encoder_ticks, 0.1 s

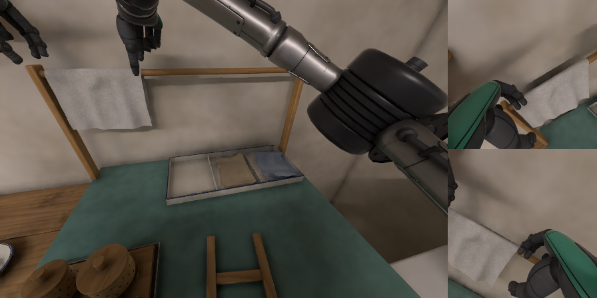R joints 114 1 -67 69 52 -75 59, 591 154 395, 35 27 -90, 90 16 40, 48, tips 15 16 125, 23 79 126, 6 78 125, -10 40 66, -22 39 59. L joints 124 56 -73 72 84 -89 24, 573 362 410, 12 -16 -98, -99 -9 -11, 48, tips 15 -15 124, 23 -78 125, 6 -78 125, -10 -40 66, -21 -39 60. Torso joints 245. Base. Head -6 26. Camera 147 -9 428, 84 -9 -54, -10 -100 1
3346,2057,1289,2830,2639,1191,2724,48,15,16,125,23,79,126,6,78,125,-10,40,66,-22,39,59,3462,2689,1219,2862,3008,1038,2316,48,15,-15,124,23,-78,125,6,-78,125,-10,-40,66,-21,-39,60,245,0,0,2048,1984,2341

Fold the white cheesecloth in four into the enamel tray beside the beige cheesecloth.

3404,1967,1222,2650,2679,1278,2708,48,15,16,125,23,79,126,6,79,125,-10,40,66,-21,39,59,3474,2652,1205,2789,2982,1053,2293,48,15,-15,124,23,-78,125,6,-78,125,-10,-40,66,-21,-39,60,244,0,0,2048,1984,2342
